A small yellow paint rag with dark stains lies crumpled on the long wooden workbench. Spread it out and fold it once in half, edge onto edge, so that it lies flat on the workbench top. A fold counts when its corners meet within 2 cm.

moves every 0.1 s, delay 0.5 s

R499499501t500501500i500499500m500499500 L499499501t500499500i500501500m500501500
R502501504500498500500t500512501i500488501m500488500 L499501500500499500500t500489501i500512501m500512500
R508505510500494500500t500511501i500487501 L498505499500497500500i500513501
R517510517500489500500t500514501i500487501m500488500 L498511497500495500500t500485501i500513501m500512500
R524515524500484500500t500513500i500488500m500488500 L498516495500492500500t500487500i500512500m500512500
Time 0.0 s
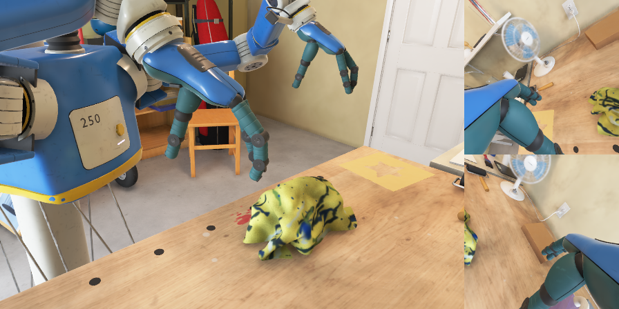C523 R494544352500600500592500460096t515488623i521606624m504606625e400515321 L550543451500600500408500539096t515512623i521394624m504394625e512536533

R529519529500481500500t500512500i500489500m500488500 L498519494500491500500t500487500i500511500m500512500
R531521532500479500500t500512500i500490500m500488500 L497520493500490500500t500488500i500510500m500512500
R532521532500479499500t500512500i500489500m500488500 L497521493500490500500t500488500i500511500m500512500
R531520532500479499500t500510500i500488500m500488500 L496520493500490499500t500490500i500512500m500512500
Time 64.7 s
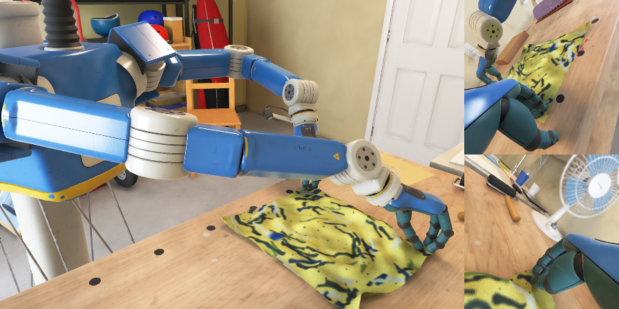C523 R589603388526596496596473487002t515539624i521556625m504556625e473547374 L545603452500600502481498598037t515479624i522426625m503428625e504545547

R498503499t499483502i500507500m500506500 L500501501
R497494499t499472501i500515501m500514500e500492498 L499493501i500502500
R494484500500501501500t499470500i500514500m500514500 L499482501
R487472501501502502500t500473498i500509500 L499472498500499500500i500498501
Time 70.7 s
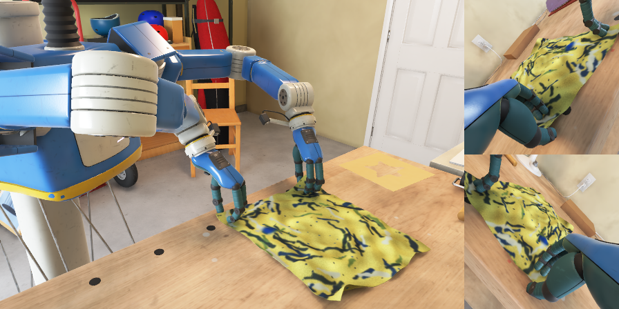C523 R497603415501600500573500432023t515526625i521564625m504563625e464526356 L545603446500600499468501595025t515473624i521432625m504434625e506545545

Rt500504500i500494500m500495500 Lt500495500i500504500m500505500
Rt500504500i500494500m500495500 Lt500494500i500504500m500505500
Rt500504500i500494499m500495500 Lt500493499i500504500m500505500
Rt500504500i500493498m500495500 Lt500493499i500504500m500505500
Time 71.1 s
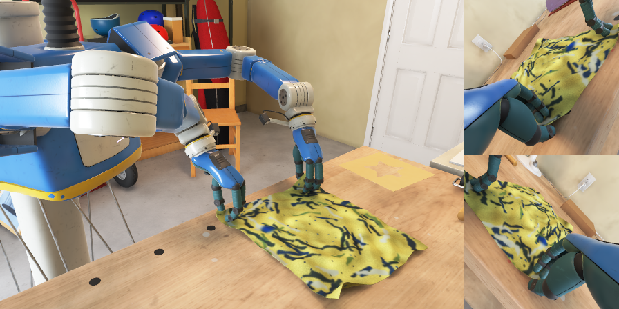C523 R498603415501600500573500432011t515532624i521559626m504557625e464526356 L545603446500600500468500595016t515470625i521437625m504440625e506545544

Rt500505500m500496500 Lt500493499i500504500m500505500
Rt500506500 Lt500495500i500504500m500505500
Rt501513496i499492497m500496498 Lt500495500i500504500m500505500
Rt502525489i497483493m501491495 Lt500493500i500505500m500500499
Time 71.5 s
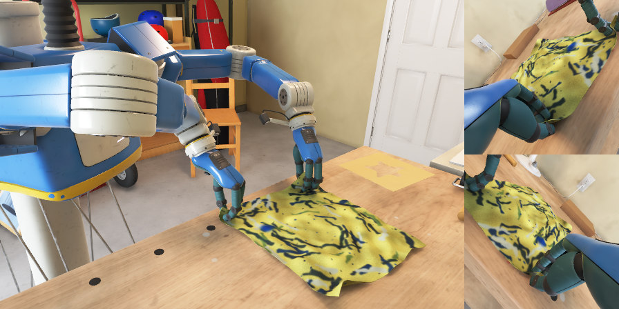C523 R498603415501600500573499432000t515538624i521553626m504551626e464526356 L545603446500600500468500595008t515467625i521442625m504445626e506545544

Rt504535482i496477489m501487493 Lt500498499i500506499
Lt500496498m500502499
Lt501484494i499511496m500508497
Ri496479489 Lt502472488i498517492m501512495
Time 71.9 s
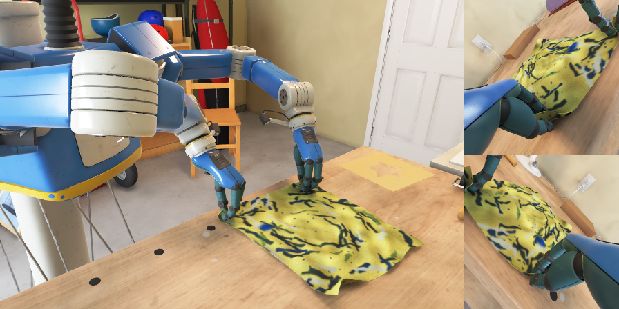C523 R498603415501600500573499432000t515538626i522550626m504548626e465525356 L545603446500600500468500595000t515462625i521446626m504450626e506545544

Lt504463482i497523488m501513493
hold
hold
hold
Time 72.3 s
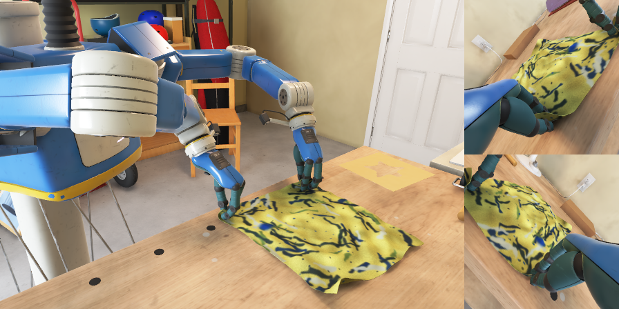C523 R498603415501600500573499432000t515539625i522548625m505547625e465526356 L545603446500600500468500595000t515462625i522448626m504449626e506545544

hold
hold
hold
hold
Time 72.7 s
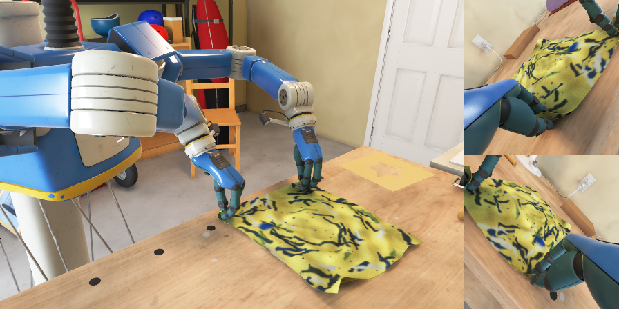C523 R498603415501600500573499432000t515540625i522549625m506547625e465526356 L545603446500600500468500595000t516459625i522448626m505452625e506545544

hold
R502492496 L502493497
R506482492500501501500e493486493 L505483494501499500500
R511468486500502500500e488479489 L509469489500498500500
R513459483e484474487 L510460486500497500500
R515455480500502500500e482475485 L512455482500497500500
R516454479e481476486 L514455480500496499500
R519455477500502500500e482479488 L517456479500496499500
R520458476500502500500e482482488 L517459477500496500500
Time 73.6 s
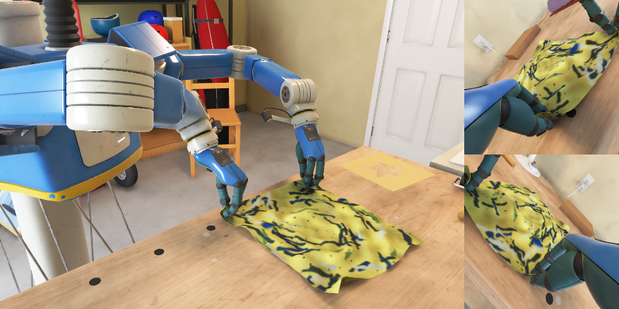C523 R499600413500600500573500432000t515540625i522549625m506546625e463524355 L546600445500600500467500595000t516459625i522447626m504452625e506545544

R522462472e483486488 L520463474500496500500
R524468469500502500500e485491488 L523469469500495500500
R527476464500503499500e488496489 L526476465501495499500
R529484462e490501490 L527483463501495499500
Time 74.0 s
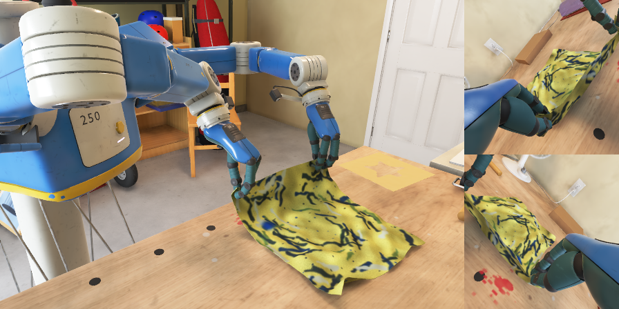C523 R505584406500600500571500430000t515540625i522549625m506547626e457514350 L551584438500600500463500593000t515458625i522448626m504451625e510540538

R530493460500502500500e493505491 L528493462500496499500
R528500462500502500500 L527500464500496500500
R522504469 L521504470500497499500
R516504478 L515503478
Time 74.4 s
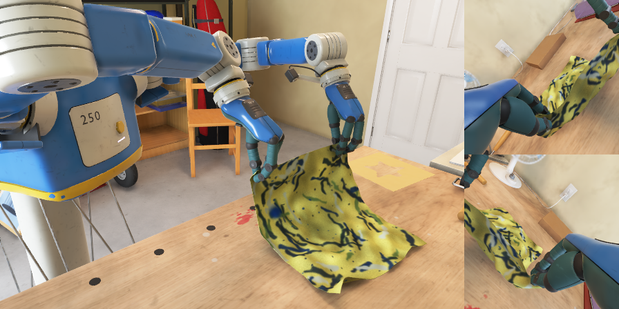C523 R514570395499600500569500428000t515540625i522549625m506547626e450508345 L560571428499600500458500591000t515458625i522448626m504451626e515536526

R507502488499501499500 L507502489499499499500
hold
hold
R499499501500500500500
